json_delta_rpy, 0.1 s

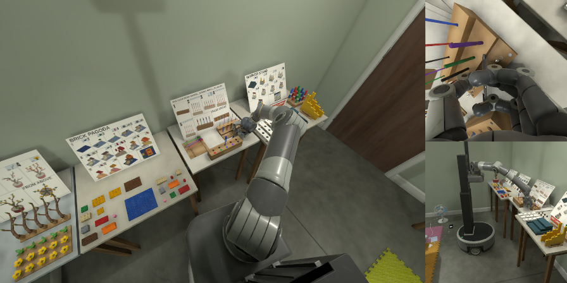R 706 -335 797, 30 30 -91, -64 -64 -42, 4, tips 0 -38 168, 30 -25 119, 0 -11 159, -30 -25 119. Base. Head -20 52. Camera 11 130 1718, 58 -21 -79, -34 -94 0

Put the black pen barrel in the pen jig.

{"arm": {"position": {"x": -0.1, "y": -0.6, "z": 14.4}, "rotation": {"roll": 0.0, "pitch": 0.0, "yaw": -0.3}, "grip": 0.00}}
